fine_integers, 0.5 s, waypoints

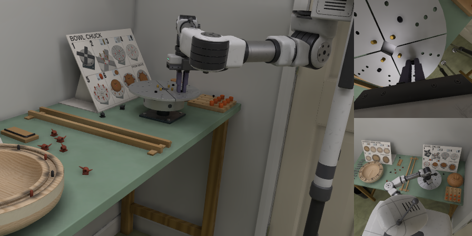R 647 -2 118, 0 0 -100, -74 -67 0, 9. Base. Camera 92 1239 468, 39 -86 -32, -90 -44 8
64701,-235,11800,28717,-12688,8,903,0,0,0

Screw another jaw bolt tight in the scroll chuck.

64705,-129,11900,28716,-12681,5,2403,-1,2,0
